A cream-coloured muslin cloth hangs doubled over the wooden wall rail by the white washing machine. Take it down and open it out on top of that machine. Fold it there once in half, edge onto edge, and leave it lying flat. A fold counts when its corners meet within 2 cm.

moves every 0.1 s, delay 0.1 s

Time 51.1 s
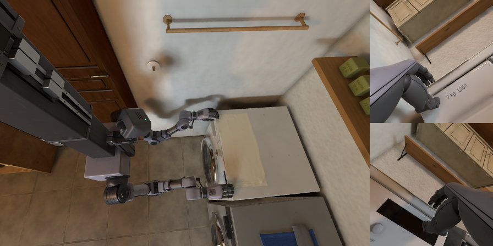C566 R577766264588546508546411504038t515522625i523575626m505575625r487575622l467572609e461815266 L566766380589546502454589499035t515477624i523427626m505427626r487429622l467429609e453814358

R503498500501500495500t500505500i499494500m500495500l501496500 L502500500500501494500t501491498i499507498m500503499r500505500l501505500
R502498500i499494500m500495500l501496500 L501499500t500499500i500503500m500502500r500502500l500501500
R502498500500500500500t500505500i499493500m500495500l501496500 L501498500500500501500t500497500i500504500m500504500r500503500l501503500
R502496500499500503500t500506499i499493499m500494499l501497500 L503497500500500504500t499498501i500504500m500504500r500503500l501503500
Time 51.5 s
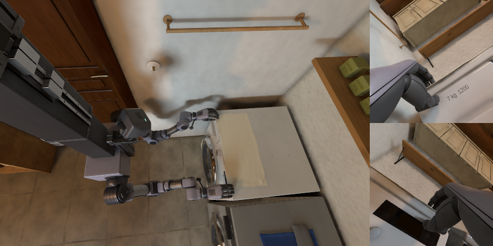C566 R578765264591540509540409504031t515524625i523570626m505570626r487575622l468567609e460816266 L566765380592540501460592500027t515473624i522431625m505430625r487433622l468432610e451815359

R502496500499500505500t500508499i499492499m500494499l501496500 L502496500500500505500t500497500i499505500m500505500r500505500l501505500
R502495500499500506500i500497499m500494499 L502496500500500506500t500495500i500505500m500505500
R502496501500500507500m500495500l501496500 L502495500500500507500t500494500i499505500m500505500r500504500l501504500
R503495500499500508500t500506500m500495500l501497500 L503495500500500508500t500494500i499506500m500506500r500504499l501503500
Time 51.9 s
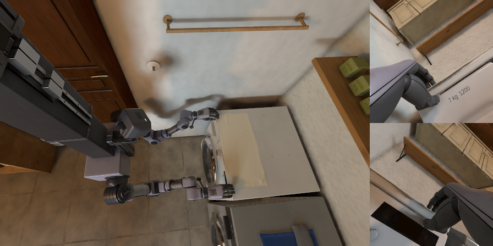C566 R578764264588547508547412505023t515527625i522565626m505565625r487575622l469563609e463814266 L567764380588547501453588500022t515472625i522435626m505435626r488438622l469437610e454813359

R503494500499500509500t500506500m500495500l501496500 L503495500500500509500t500493500i499506500m500506500r500504500l501504500
R502494500499500511500t500501499m500494499l501496500 L502494500500500511500t500497499i499507499m500506499r500504500l501503500
R502494501499500512500m500494499l501496500 L502494500500500512500i499508499m500507499r500504500l501504500
R502494501499500511500m500494499l501496500 L502495500500500511500i499507499m500506499r501506500l501506500
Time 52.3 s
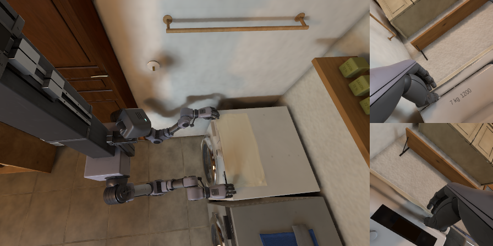C566 R579762264581559508558419505017t515530625i522565625m505559625r487575622l470558609e468811267 L567762380581559501441581500011t515467625i521441626m505441626r488443622l470442610e459809359

R501496500499500509500m500495500l501496500 L501496500499500510500i499506500m500505500r500505500l501506500
R500498500499500506500t500499500m500496500l501496500 Li499506500m500505500r500506500l501506500
Rm500495500l501495500 L500500500500500502500i499507499m500505500r501506500l501505500
Rm500495500l501495500 L499501500i499507498m500506500
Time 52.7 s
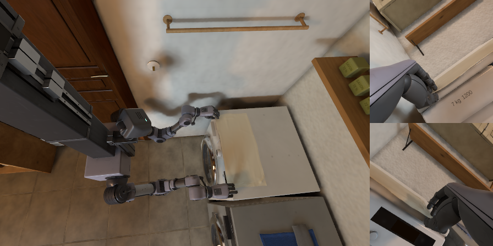C566 R579761264574567507567426506015t515529624i522565625m505554626r487575622l471553609e474806267 L567761380574567500433574499006t515468624i521447626m505446626r489450622l471449610e465805359

Rm500494499 L499501500m500506499
R498497499500500501500m500493499 L498498500500499502500t501487496i499509496m500505497
R497493499500500503500t502516496i499492498m500494497r500498499l499504500 L497494499500497503500t503472489i499516493m500508495
R497488499499500504500t504531488i499484494m500491494r500496499 L497489498500496504500t505462480i498522488m500510493
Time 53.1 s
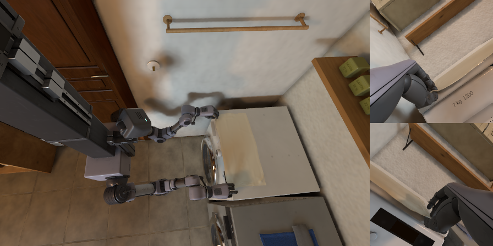C566 R578760264573568507568427506013t515529624i522565625m505549626r487575622l472549609e475806267 L567760380573568501432573499000t515464623i521452625m505451625r489453622l472451610e466805359

R497484500499500505500t505538481i498479492m500490493r500494499l499503500 L497484498500495505500t506464480
R498484500499500504500t503527485 L498484499500495505500t506464480i498523488m500509495
R498488500500500504500m500490495r500496500l500499500 L498488500500496504500
R498494500t504527485i499484494m500489495r500496500l500498500 L498494500t506464480i498524487m500510495
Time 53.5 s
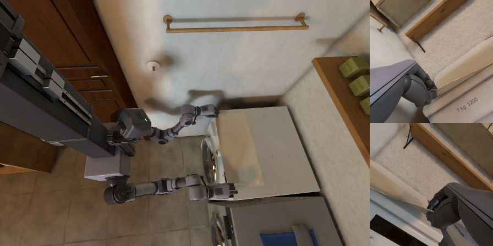C566 R577754264569572506572431507000t516544620i521557623m505548624r487569621l471553609e480801268 L566754379568573506427569494000t514461623i521451625m505452624r489453622l472451610e470800355

Ri499483493l501498500
Rt504528484i499482493m500488494r500496499l501497500 Lt506464480
Rt503528484i498481492 L500499500
Rr500497500
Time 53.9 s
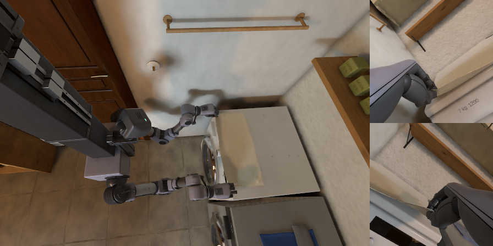C566 R577753264568573507573432507000t517545620i521557624m505546625r488565620l471550609e481800268 L565753380567574507427568493000t514461623i521451625m505453624r489453622l472451610e472798354

R499498499i498480492 L500498500m500510494
R496490499500500501500t503529483i498480491r500498500 L497490500499500501500
R493479499500500502500r500497500 L493478499499500502500
R489469499499500502500i498480491 L489467499500500502500
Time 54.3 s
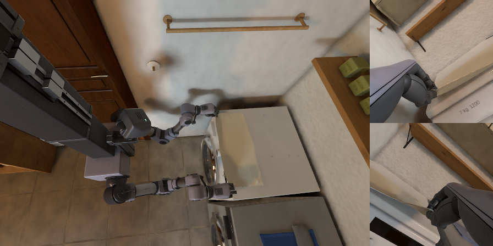C566 R576751264567574507574433507000t517545621i521557625m505546625r488562620l472549609e482799268 L564751379567574506426567493000t514461623i521451625m505453624r489453622l472451610e473797354

R485462498499500503500i498479491r500498500 L486460498500500503500
R480459498r500497500 L482457498
R478458498 L478457497
R475460498500500501500t503530482 L476460497
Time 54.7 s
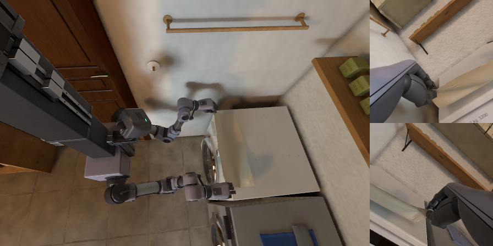C566 R569736263565576506576435507000t517545621i521557625m505546625r488558620l472549609e490790270 L558735379565576506424565493000t514461623i521451625m505453624r489453622l472451610e481787354

R474463497i498479490r500498499 L474463497
R476469497r500498499 L477469498
R481476497 L481476498
R489487499r500499500 L489487499
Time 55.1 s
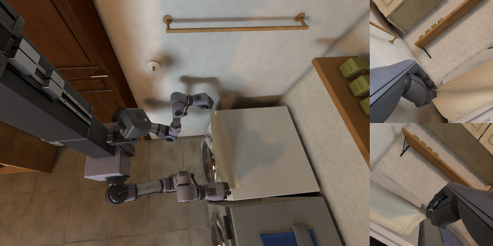C566 R559722262564576506576435507000t517545621i521557625m505546625r488556620l472549609e497778272 L548721378565576506424565493000t514461623i521451625m505453624r489453622l472451610e487776353

R498495500 L497495500500500501500
R510501501500500504500 L510501501499500504500
R521503502499500507500r500499500 L521503502499500508500
R532505503499500510500 L532505504499500510500
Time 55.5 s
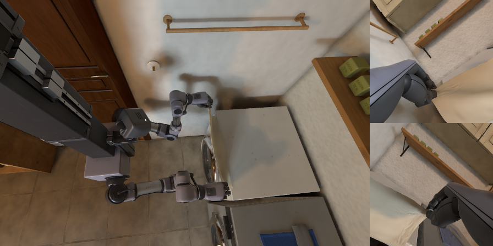C566 R559720262561579506578438507000t517545621i521557625m505546625r488555620l472549609e499775272 L548719378562579506422562492000t514461623i521451625m505453624r489453622l472451610e489772354

R539507505499500512500 L539507505499500511500
R542509505499500511500r500499500 L542509505499500511500
R542510505499500510500 L542510505499500510500
R543513505499500509500 L543512505499500509500
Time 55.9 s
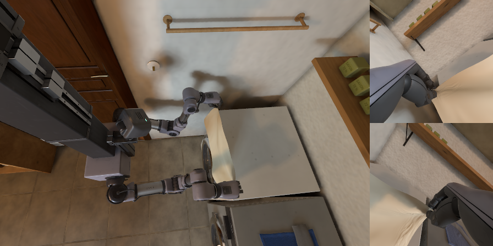C566 R575723264548587505587452508000t517545621i521557625m505546625r489554620l472549609e502767269 L564722379548587505413549492000t514461623i521451625m505452624r489453622l472451610e492766359

R546514505499500509500r500499500 L546515505499500509500
R547516505499500508500 L547516505499500508500
R546515505499500506500 L546516505499500506500t506464480
R543515505499500503500r500499500 L543515505
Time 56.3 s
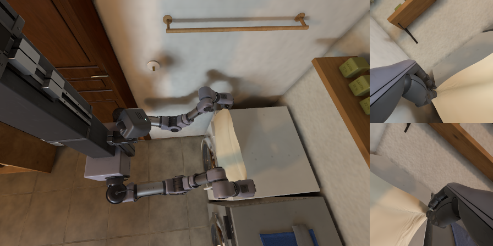C566 R593729265536593504593464509000t517545621i521557625m505546625r489553620l472549609e505758268 L581728381536593503407537491000t514461623i521451625m505452624r489453622l472451610e494757363

R542514505 L542514504500499501500
R540513504500500498500 L540512504500500498500
R538511504501500495500r500499500 L538511504501500495500
R537510504501500492500 L537511504501500492500
